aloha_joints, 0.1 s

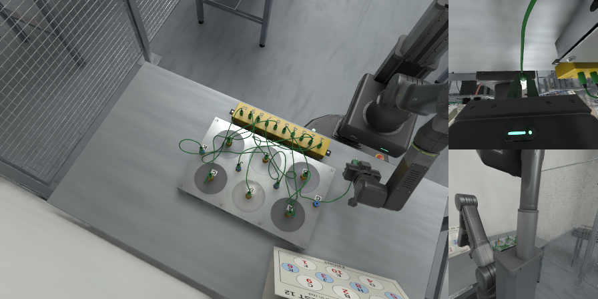R joints -6 42 103 -3 79 -2, 329 -47 59, -69 -13 -71, 18 -98 0, 12. Torso joints 431. Base. Camera 906 -300 1195, -34 -17 -93, -44 90 0
[-0.111, 0.739, 1.804, -0.050, 1.376, -0.039, 0.11, 0.431, 0.000, 0.000, 0.000]

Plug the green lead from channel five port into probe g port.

[-0.120, 0.604, 1.834, -0.072, 1.362, 0.020, 0.00, 0.431, 0.000, 0.000, 0.000]
